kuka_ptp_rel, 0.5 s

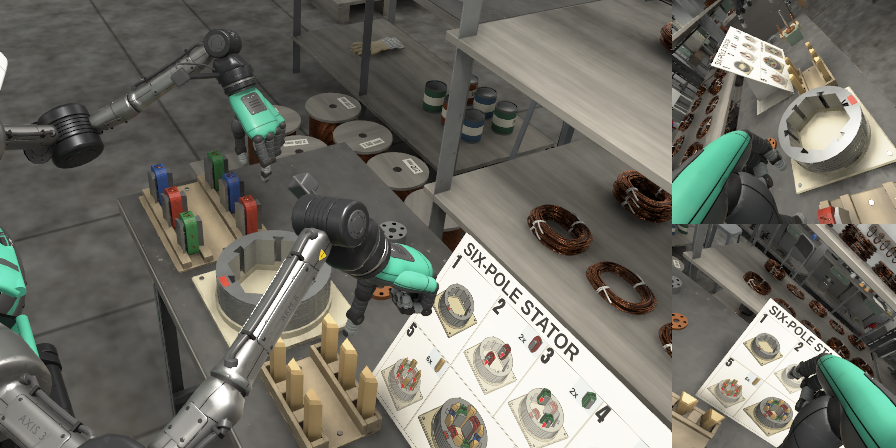R joints 94 74 -65 106 76 -79 31, 535 -338 1075, 0 0 -100, 100 0 0, 72, tips 15 -12 123, 15 106 124, 6 44 75, -10 40 66, -21 39 59. L joints 62 29 -24 84 76 -100 -43, 557 158 988, 0 0 -100, -22 98 0, 34, tips 15 -13 125, 15 -80 126, 6 -44 75, -10 -40 66, -21 -39 60. Torso joints 229. Camera 132 -879 1742, 39 68 -62, 88 -47 4

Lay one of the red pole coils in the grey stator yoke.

R: PTP_REL {A1 0.02, A2 -0.01, A3 0.01, A4 0.05, A5 -0.02, A6 -0.03, A7 0.04}
R: GRIP(71.5)
L: PTP_REL {A1 -3.66, A2 0.91, A3 -0.78, A4 -5.53, A5 2.16, A6 -0.16, A7 -15.32}
L: GRIP(32.4)
L: SET_thumb({thumb_x -0.1, thumb_y -0.9, thumb_z 0.0})
L: SET_index({index_x 0.0, index_y -1.8, index_z -0.2})
L: SET_middle({middle_x 0.1, middle_y -0.8, middle_z -0.9})
L: SET_ring({ring_x 0.1, ring_y -0.1, ring_z -1.4})
L: SET_little({little_x 0.1, little_y 0.0, little_z -0.1})
